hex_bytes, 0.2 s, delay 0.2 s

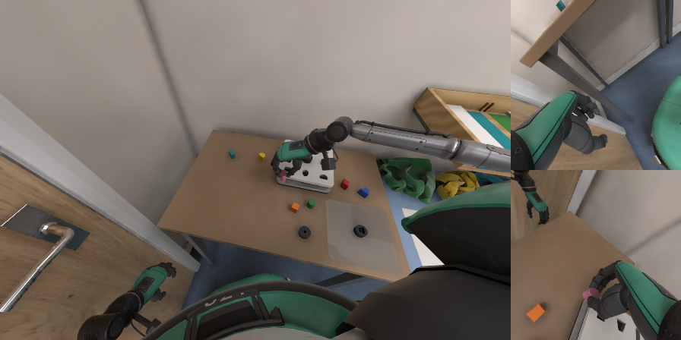R 106 450 350, 0 100 0, -97 0 26, 12, tips 16 34 124, 23 61 125, 5 61 125, -10 40 59, -21 40 54. L -289 708 62, -1 100 0, -21 -1 -98, 40, tips 15 -19 125, 21 -74 125, 4 -74 125, -12 -75 122, -27 -77 109. Base. Camera 1353, 2 78 63, 100 -2 0

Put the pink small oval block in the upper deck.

70169682E800800800FFF7F97F180E8008008008008008007FA80A7F37FD8097F480080080080080080094C800800800800800800800800800800800800800800800800800800
